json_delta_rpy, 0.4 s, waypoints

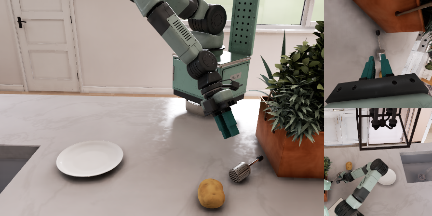R 282 315 101, 5 61 -79, 2 79 61, 20. Camera 935 723 504, -62 -68 -40, -74 67 1

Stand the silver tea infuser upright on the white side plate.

{"arm": {"position": {"x": -5.3, "y": 14.7, "z": -16.1}, "rotation": {"roll": 2.2, "pitch": -0.1, "yaw": -0.4}}}
